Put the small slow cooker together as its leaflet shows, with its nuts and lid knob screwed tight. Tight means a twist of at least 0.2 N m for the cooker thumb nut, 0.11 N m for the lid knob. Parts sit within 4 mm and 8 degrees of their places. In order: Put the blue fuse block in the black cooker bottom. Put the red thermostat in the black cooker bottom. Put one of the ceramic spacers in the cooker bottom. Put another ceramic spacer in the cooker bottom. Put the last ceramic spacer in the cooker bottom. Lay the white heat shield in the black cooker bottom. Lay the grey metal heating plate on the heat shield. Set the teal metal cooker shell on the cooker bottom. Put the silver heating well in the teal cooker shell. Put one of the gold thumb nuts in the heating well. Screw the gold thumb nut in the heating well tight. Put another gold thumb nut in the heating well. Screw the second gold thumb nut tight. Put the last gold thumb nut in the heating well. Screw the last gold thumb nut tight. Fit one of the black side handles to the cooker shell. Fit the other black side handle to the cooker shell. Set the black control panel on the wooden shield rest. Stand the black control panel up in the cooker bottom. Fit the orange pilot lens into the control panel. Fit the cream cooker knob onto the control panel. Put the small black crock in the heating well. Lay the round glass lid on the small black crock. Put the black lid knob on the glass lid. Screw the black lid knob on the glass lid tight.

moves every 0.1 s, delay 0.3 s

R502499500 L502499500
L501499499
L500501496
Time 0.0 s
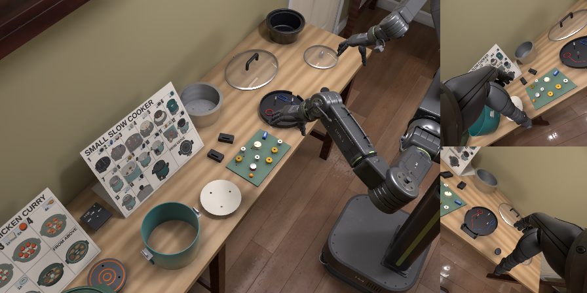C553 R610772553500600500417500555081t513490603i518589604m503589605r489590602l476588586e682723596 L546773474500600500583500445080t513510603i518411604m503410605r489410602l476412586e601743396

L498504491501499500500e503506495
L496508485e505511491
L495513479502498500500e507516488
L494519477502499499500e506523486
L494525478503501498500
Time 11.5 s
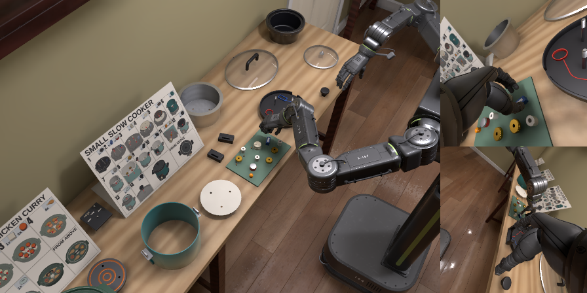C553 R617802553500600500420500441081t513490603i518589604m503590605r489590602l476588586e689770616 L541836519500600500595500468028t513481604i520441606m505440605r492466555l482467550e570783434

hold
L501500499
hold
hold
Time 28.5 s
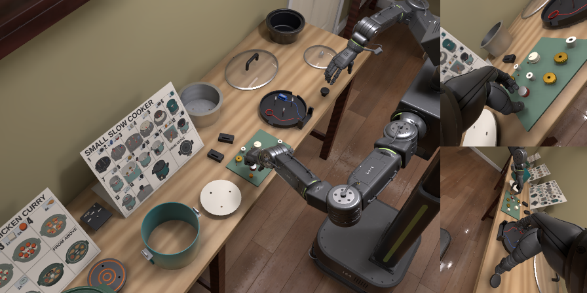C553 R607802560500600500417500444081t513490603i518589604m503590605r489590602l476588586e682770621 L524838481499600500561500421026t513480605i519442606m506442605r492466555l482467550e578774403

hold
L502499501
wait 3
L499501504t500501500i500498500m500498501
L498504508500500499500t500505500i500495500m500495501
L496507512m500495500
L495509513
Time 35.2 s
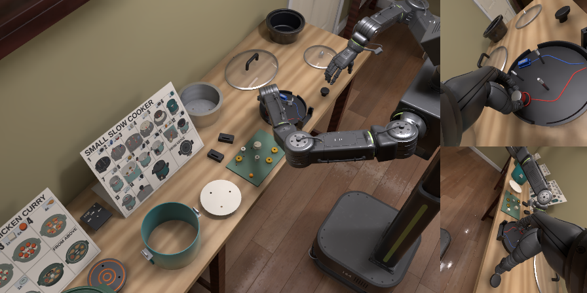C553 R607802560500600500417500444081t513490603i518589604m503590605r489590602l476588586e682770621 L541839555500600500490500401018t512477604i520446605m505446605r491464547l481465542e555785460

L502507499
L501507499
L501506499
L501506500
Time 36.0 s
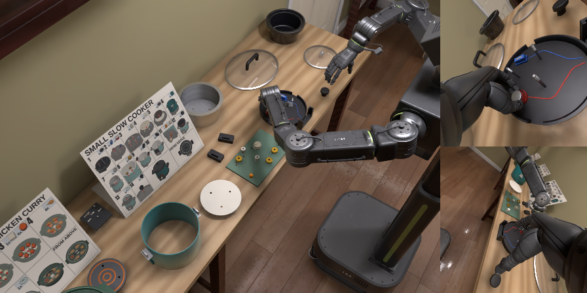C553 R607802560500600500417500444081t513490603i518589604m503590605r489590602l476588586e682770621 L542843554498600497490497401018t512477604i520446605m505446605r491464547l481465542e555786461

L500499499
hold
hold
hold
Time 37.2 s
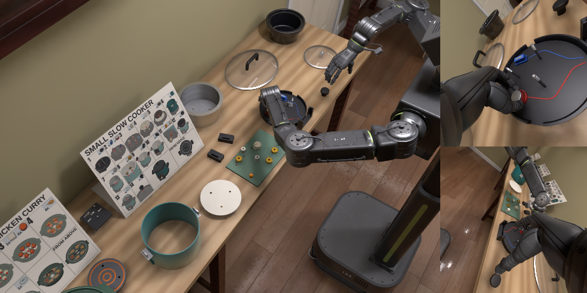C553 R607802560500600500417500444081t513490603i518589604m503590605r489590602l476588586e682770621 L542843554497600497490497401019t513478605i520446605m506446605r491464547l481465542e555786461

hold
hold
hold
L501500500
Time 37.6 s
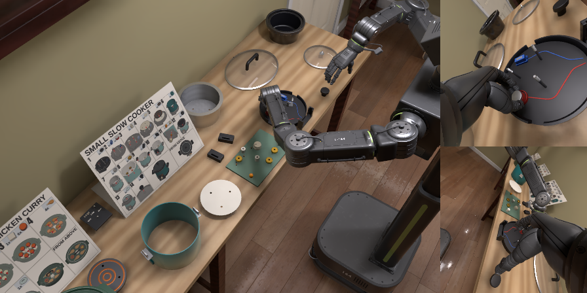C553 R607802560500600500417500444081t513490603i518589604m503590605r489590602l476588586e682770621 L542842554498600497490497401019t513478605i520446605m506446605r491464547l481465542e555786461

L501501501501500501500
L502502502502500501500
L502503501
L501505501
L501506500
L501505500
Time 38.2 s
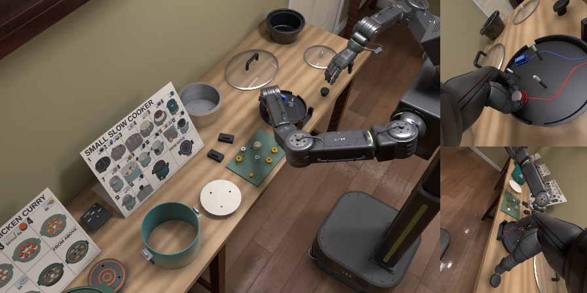C553 R607802560500600500417500444081t513490603i518589604m503590605r489590602l476588586e682770621 L542843555497600499490498401019t513478605i520446605m506446605r491464547l481465542e555786461

L501503499
hold
hold
hold
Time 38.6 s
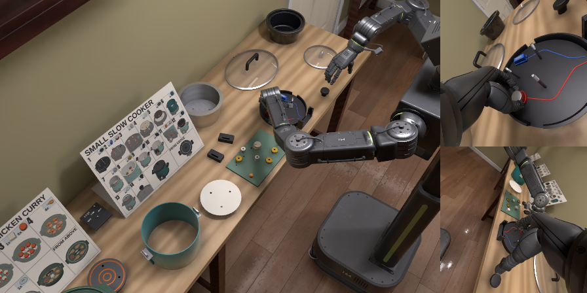C553 R607802560500600500417500444081t513490603i518589604m503590605r489590602l476588586e682770621 L542844555497600499490499401019t513478605i520447605m506447605r491464547l481465542e555787461

L501499500
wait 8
Lt501492498i500502499m499504498
Lt500501500i500501500m500501500
Li500499500m500499500
Lt500501500i500498500m501498500
Lt500501500i500497500m500497500
Lt500502500i500497500m500497500
Lt500505499i500494500m500493500r500502502l500501503
Li500494500m500494500r500502503
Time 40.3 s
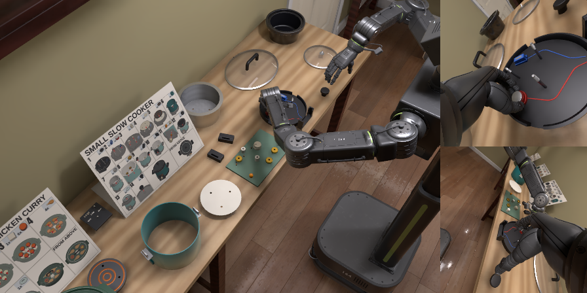C553 R607802560500600500417500444081t513490603i518589604m503590605r489590602l476588586e682770621 L542844555497600499490499401023t513481605i520445605m506445605r491464547l481465542e555787461

Lt500502499r501502504l501502505
L501499499m499498500r500501505l500500503
Lt500499500r500500504
Ll500500501
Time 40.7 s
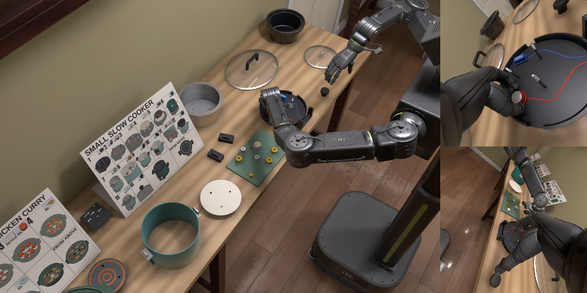C553 R607802560500600500417500444081t513490603i518589604m503590605r489590602l476588586e682770621 L542844555497600499490499401034t513485604i520439605m506438605r491466550l481466546e555787461

Lr500500502l500500501
hold
L501493499l501500501
L501483499
L498474490500499500500
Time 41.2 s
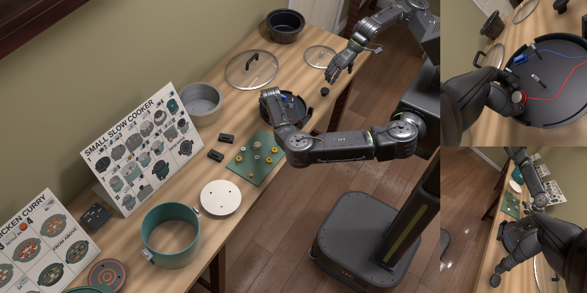C553 R607802560500600500417500444081t513490603i518589604m503590605r489590602l476588586e682770621 L542844555497600499490499401034t513484604i520438605m505437605r491467555l481466548e555787461

L494470473500497500500l500501501
L489474455500495500500
L486483442500494499500
L484492435500493499500
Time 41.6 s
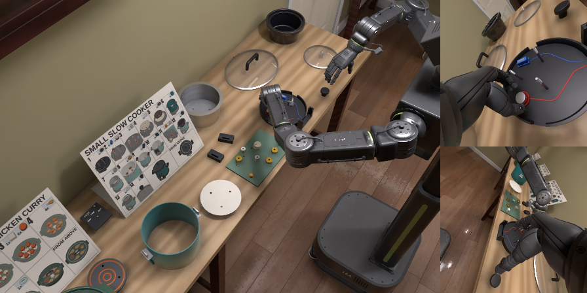C553 R607802560500600500417500444081t513490603i518589604m503590605r489590602l476588586e682770621 L541838553497600499491499400034t513484604i520438605m505437605r491467555l482466549e555784458

L484497432500493498500e512493442
L484498431500493498500e515493444
L483498430500494498500e518491446
L483497430500494499500
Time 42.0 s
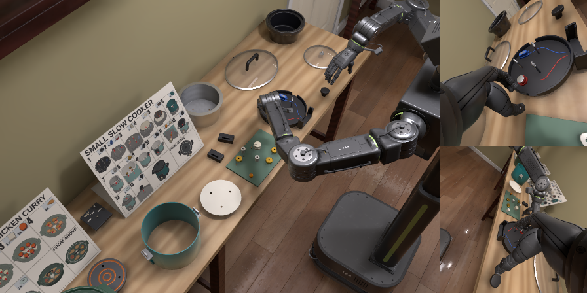C553 R607802560500600500417500444081t513490603i518589604m503590605r489590602l476588586e682770621 L536834534497600499498499400034t513484604i520438605m505437605r491467555l482467550e557782440

L483495430500493499500
L484496431500493499500
L484499433500493499500
L486506443500494499500
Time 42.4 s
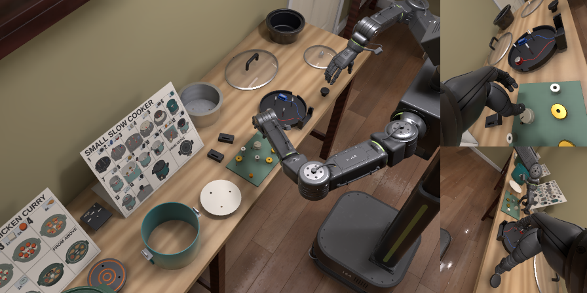C553 R607802560500600500417500444081t513490603i518589604m503590605r489590602l476588586e682770621 L531833512498600500505500400034t513484604i520438605m505437605r491467555l482467550e563779423

L490514459500495499500
L495516476
L499512489
L500505496499499500500
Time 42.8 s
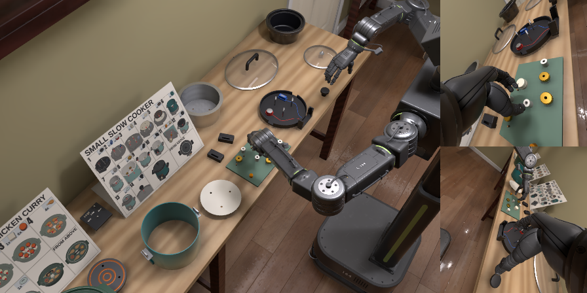C553 R607802560500600500417500444081t513490603i518589604m503590605r489590602l476588586e682770621 L526834493499600500512500401034t513484604i520438605m505437605r491467555l482467550e570777412

hold
hold
hold
hold
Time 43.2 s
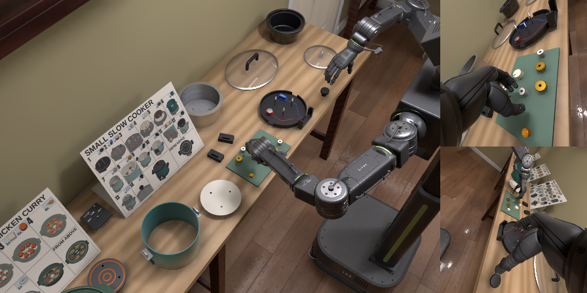C553 R607802560500600500417500444081t513490603i518589604m503590605r489590602l476588586e682770621 L525837491500600500513500401034t513484604i520438605m505437605r491467555l482467550e571777411

hold
hold
L501499501
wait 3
L503504508t500498500i500501500m500503500
L504509514501500500500t500497500i500500501m500501500
L504515516t500492499i500503500m500503499r500499499l501500499
L503518513t500501500i500499500m501500500r500499500l501500500
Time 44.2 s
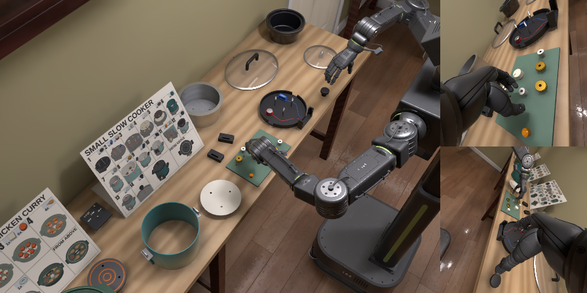C553 R607802560500600500417500444081t513490603i518589604m503590605r489590602l476588586e682770621 L525837491500600500513500401034t513484604i520438605m505437605r491467555l482467550e571778411

L502517508t500496500i500503500m500503500
L502515504t500501501i500501500m500500501r500500501l500500501
L501510501t500496500i500502500m500501500r500501500
Lt500501500m500499500
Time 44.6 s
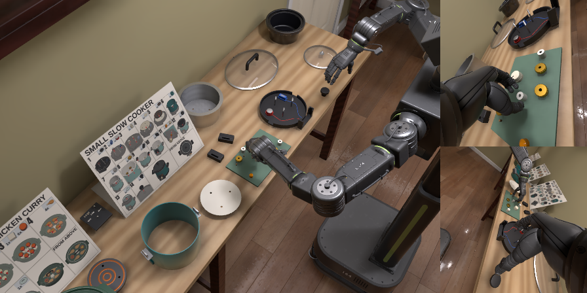C553 R607802560500600500417500444081t513490603i518589604m503590605r489590602l476588586e682770621 L526842495500600500513500401028t513481604i520439605m506440605r492466555l482467549e569780414

L501502500
hold
Li500499500
Lt500501500
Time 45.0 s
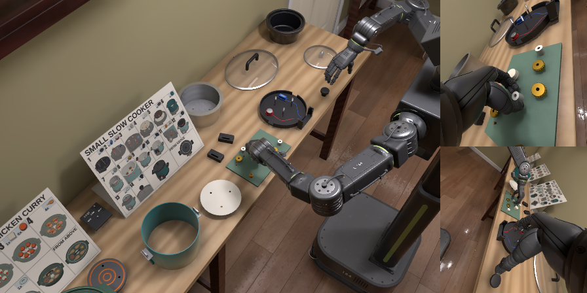C553 R607802560500600500417500444081t513490603i518589604m503590605r489590602l476588586e682770621 L526845496500600500513500401026t513479604i520441605m505440605r492467555l482467550e569781415

Lt500498500i500502500m500503500
Lt500492500i500508500m500508500
Lt500498500i500501500m500501500
Lt500494499i500503499m500503499r500499499l500500499
Lt500498500i500504500m500504500r500499500l501500500
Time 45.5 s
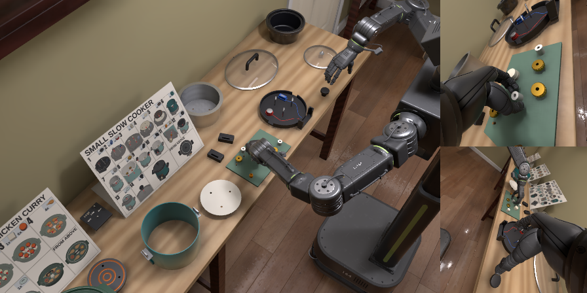C553 R607802560500600500417500444081t513490603i518589604m503590605r489590602l476588586e682770621 L526846496500600500513500401023t513478604i520443605m505443605r492467555l482467550e569781415

Li500504500m500504500l501500500
Lt500498501i500503501m500504501r500500501
Lt500499500i500499500m500501500
Lt501495498i500502499m500502498r500500499l500500499
Lt500496498i500501499m500502498r500500497l500500498
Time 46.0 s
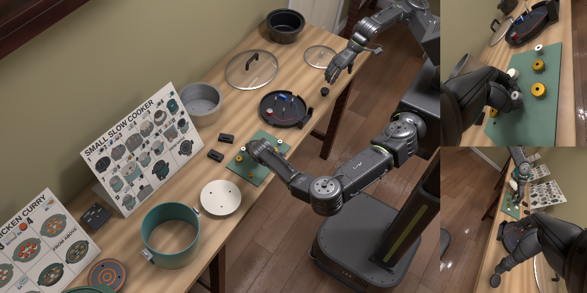C553 R607802560500600500417500444081t513490603i518589604m503590605r489590602l476588586e682770621 L526846496500600500513500401014t513475604i520448605m505447606r492466555l483467550e569781415

Lt500494499i500503500m500504499
Lt500494499r500500498l500500498
Lt500493499i499504499m500505499r500500498l500500498
Lt501492498r500500498
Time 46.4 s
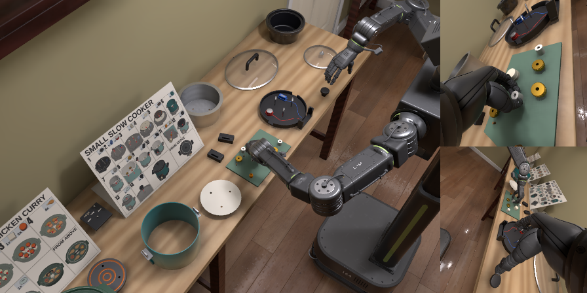C553 R607802560500600500417500444081t513490603i518589604m503590605r489590602l476588586e682770621 L526846496500600500513500401013t513473604i520448605m505447605r492466553l482467548e569781415

Li499504499m500505498r500500498l500500498
Lr500500498
Lr500500498l501499498
L501497501
L503487504500501500500
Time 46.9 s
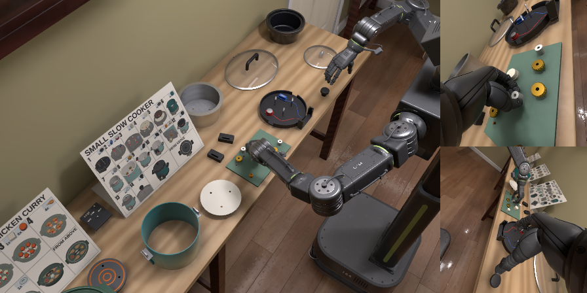C553 R607802560500600500417500444081t513490603i518589604m503590605r489590602l476588586e682770621 L526846496500600500513500401012t513473604i520449605m506448605r492466550l482467545e569781415

L505476512500503500500r500499499l500499499
L510471528500507501500e490496514
L516473546500511501500e482498528
L521478560500513500500
L523482567500514500500r499499499l500500499
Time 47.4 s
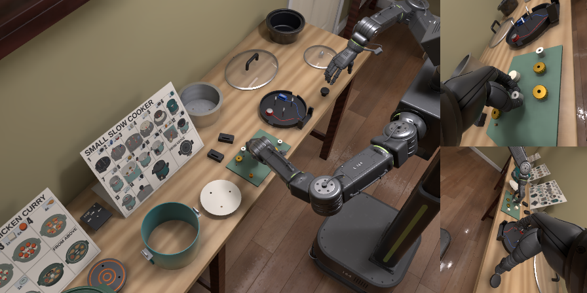C553 R607802560500600500417500444081t513490603i518589604m503590605r489590602l476588586e682770621 L527842498500600500512500401012t513473604i520449605m506448605r492466549l482466544e568780416

L523484569500514500500
L524485569500513500500
L524484569500513500500e481500560
L525484569501513500500t500490497m499505498
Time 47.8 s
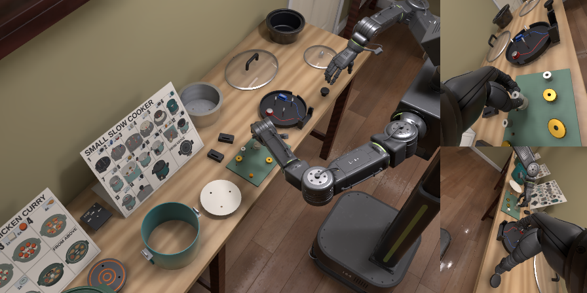C553 R607802560500600500417500444081t513490603i518589604m503590605r489590602l476588586e682770621 L532835516500600500498500400012t513473604i520450605m506448605r492465548l482465543e561781429

L524482569501513500500t500489497m499506498r500499499
L524482568501513501500t501488496i499505498
L524484568500514501500
L523488565500514501500m500507497
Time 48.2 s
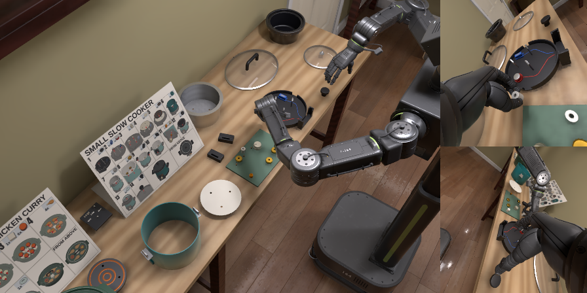C553 R607802560500600500417500444081t513490603i518589604m503590605r489590602l476588586e682770621 L539830538501600500484500401011t513473604i520449605m505448605r491465547l482465543e555781447

L519499551501511500500e504502557
L513509535501508500500
L507512517
hold
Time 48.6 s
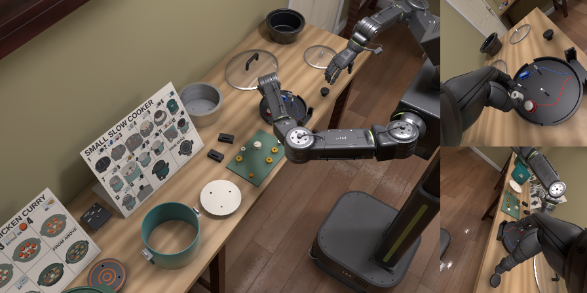C553 R607802560500600500417500444081t513490603i518589604m503590605r489590602l476588586e682770621 L546826559500600499469500405011t513472604i520449605m505448605r491464547l482465543e555781468

Lt500491498m500506498
L501501500t500493498i500504499m500505498
hold
Li500503499
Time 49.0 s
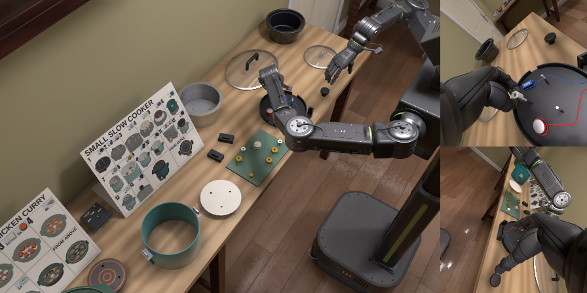C553 R607802560500600500417500444081t513490603i518589604m503590605r489590602l476588586e682770621 L548829566501600500464500407011t513472604i520449605m505448605r491464547l482465543e556782473

Lt501491497i499503499
hold
L501499498
hold
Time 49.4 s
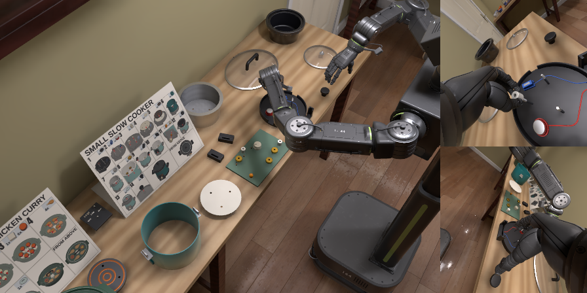C553 R607802560500600500417500444081t513490603i518589604m503590605r489590602l476588586e682770621 L548829566500600500464500407011t512473604i520450605m505448605r491464547l482465543e556782473

L500499498
hold
hold
hold
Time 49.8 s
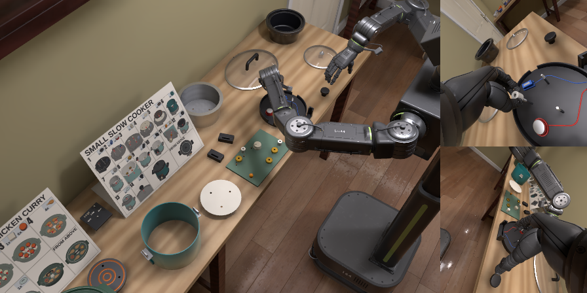C553 R607802560500600500417500444081t513490603i518589604m503590605r489590602l476588586e682770621 L548829566500600500464500407011t513473604i520450605m505448605r491464547l482465543e556782473

hold
L501501498
L501504498501500500500
L501506498
L500507498
L500507499
L501507499
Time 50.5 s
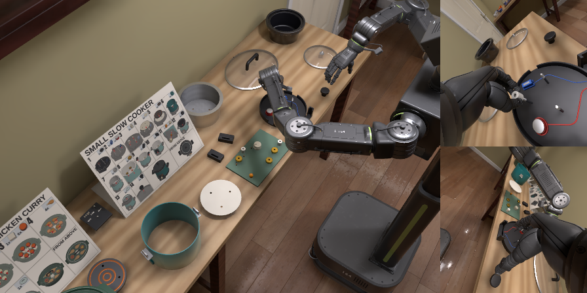C553 R607802560500600500417500444081t513490603i518589604m503590605r489590602l476588586e682770621 L548830566500600501464501407011t513473604i520450605m505448605r491464547l482465543e556783473

L501507499
L501507499
L501507499
L501506499
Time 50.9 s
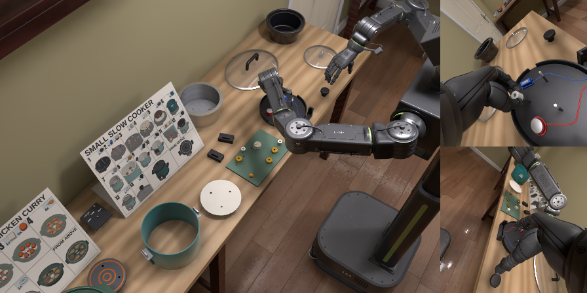C553 R607802560500600500417500444081t513490603i518589604m503590605r489590602l476588586e682770621 L548832566501600501464501407011t513473604i520449605m505448605r491464547l482465543e556784473

L501507499
L501507499
L501507499
L500507498
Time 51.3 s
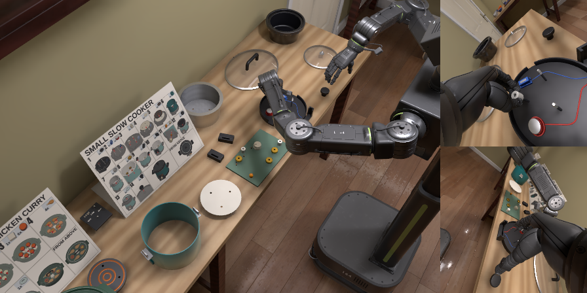C553 R607802560500600500417500444081t513490603i518589604m503590605r489590602l476588586e682770621 L548835566501600501464501407011t513473604i520449605m505448605r491464547l482465543e556786473

L500507498
L500507499
L501507499
L501507499t500493498
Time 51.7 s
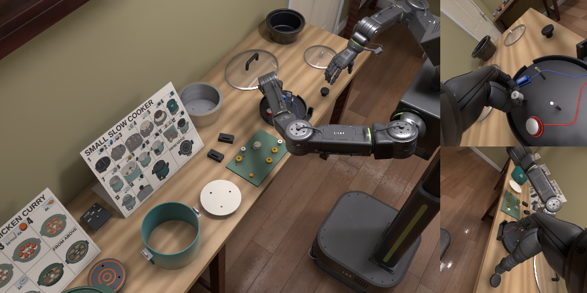C553 R607802560500600500417500444081t513490603i518589604m503590605r489590602l476588586e682770621 L548837566501600501464501407011t513473604i520449605m505448605r491464547l482465543e556787473

L501507498
L501507499
L501507499
L501507499
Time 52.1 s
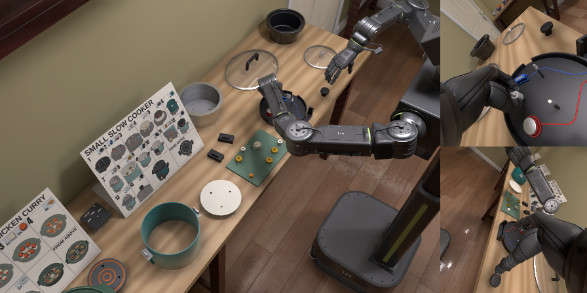C553 R607802560500600500417500444081t513490603i518589604m503590605r489590602l476588586e682770621 L548839566501600501464501407011t513473604i520449605m505448605r491464547l482465543e557788473

L500506498
L500506498
L500507499
L501507499
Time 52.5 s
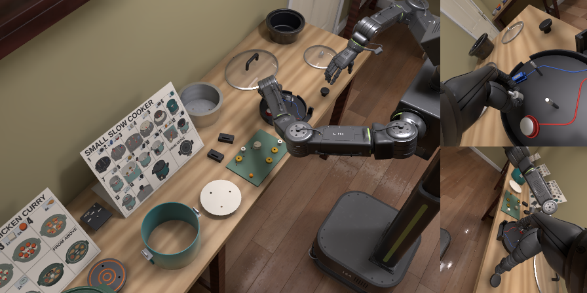C553 R607802560500600500417500444081t513490603i518589604m503590605r489590602l476588586e682770621 L548842566501600501464501407011t513473604i520449605m505448605r491464547l482465543e557789473

Lt501493498
hold
L501501498t501492498i499504499
Lt501491498m500506498
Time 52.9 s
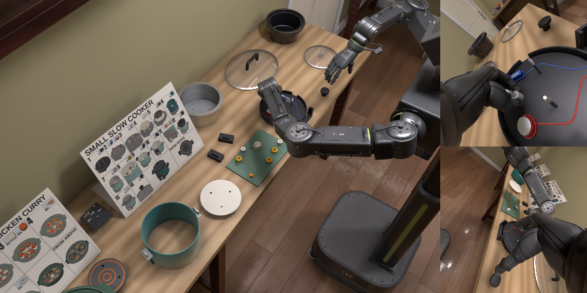C553 R607802560500600500417500444081t513490603i518589604m503590605r489590602l476588586e682770621 L548844566501600501464501407011t512473604i520449605m505448605r491464547l482465543e557791474

Lt501489497i499505498m499507497
L501499499
hold
hold
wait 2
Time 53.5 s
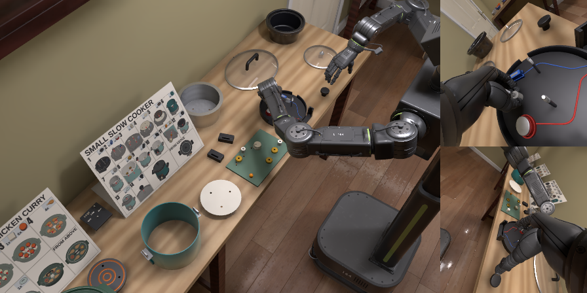C553 R607802560500600500417500444081t513490603i518589604m503590605r489590602l476588586e682770621 L548844566500600501464501407011t512472604i520450605m504448605r491464547l482465543e557791473

hold
Lt501491497i499504499m500506498
Lt500497499i500502499m500502499
Lt500501500i500499500m500499500
Lt500501500i500499500m500499500
Lt500502500i500498500m500498500
Lt500502500i500497500m500498500
Lt500505500i500495500m500495500r500500501l500500501
Lt500506500i500494500m500494500r500501504l500500502
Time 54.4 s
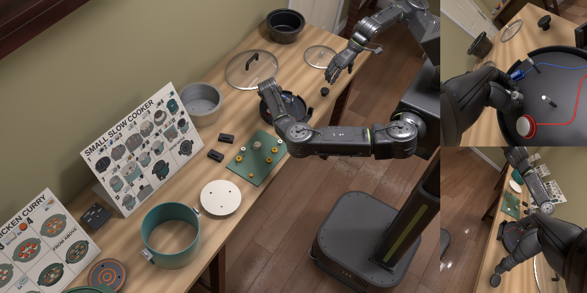C553 R607802560500600500417500444081t513490603i518589604m503590605r489590602l476588586e682770621 L548844566500600501464501407014t512474604i520448605m504447605r491464547l482465543e557791473

Lr500501503l500501502
Lm501498500r500502505l500502505
Lr500500503l500501502
Lr500499503
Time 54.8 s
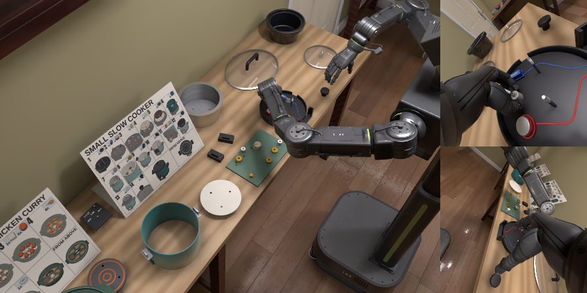C553 R607802560500600500417500444081t513490603i518589604m503590605r489590602l476588586e682770621 L548844566501600501464501407026t512480604i520442605m504441605r491465550l482466544e557791473

Lr500500502l501500501
Lr500500502l500500502
L500498499
L500487499r500501501l500500501
L500473498l501500501
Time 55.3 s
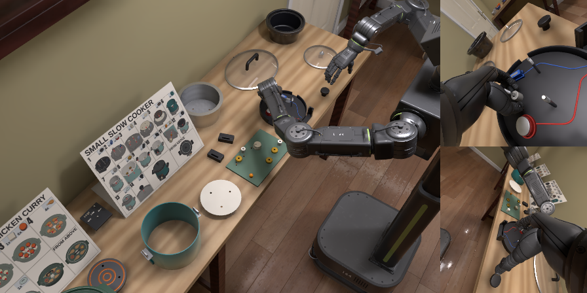C553 R607802560500600500417500444081t513490603i518589604m503590605r489590602l476588586e682770621 L548844566501600501464501407027t512481604i520441605m505440605r492465554l482467548e557791473

L497462492500495500500
L494459484500489500500
L488469474500482499500l500500501
L484481465500478499500
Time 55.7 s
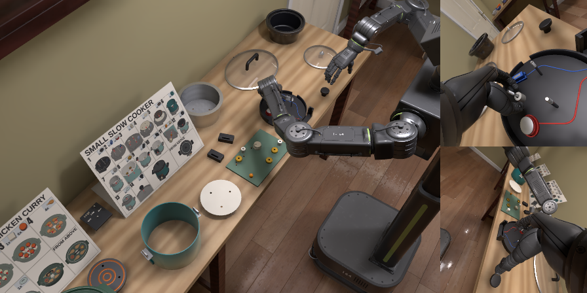C553 R607802560500600500417500444081t513490603i518589604m503590605r489590602l476588586e682770621 L548838565500600501465501406027t512481604i520441605m505440605r492466555l482467549e556788472

L480493459500476499500e497488454
L478498455500475500500
L477501453500474500500
L477502451499474500500
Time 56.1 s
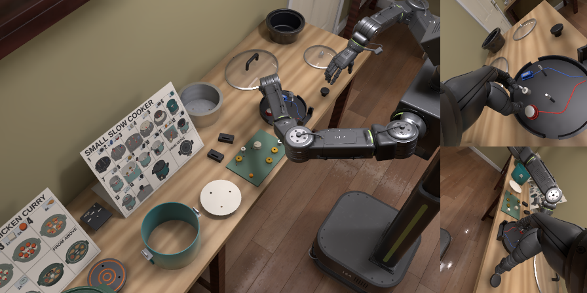C553 R607802560500600500417500444081t513490603i518589604m503590605r489590602l476588586e682770621 L543831556501600501486501401027t512481604i520441605m505440605r492466555l482467550e554783460

L477502451499474499500
L476502450499475499500
L476501450500475500500
L476501450499474500500
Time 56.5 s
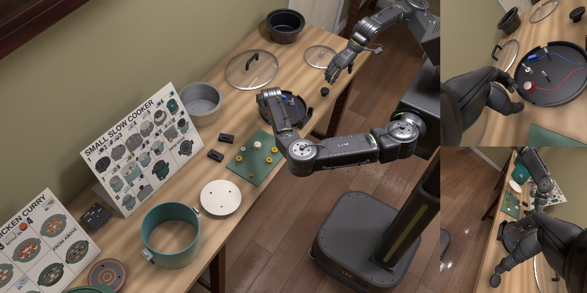C553 R607802560500600500417500444081t513490603i518589604m503590605r489590602l476588586e682770621 L535831541500600501514501401027t512481604i520441605m505440605r492466555l482467550e555780445

L476500451499474500500
L476499452499474500500
L476499453499474500500
L477499454500474500500
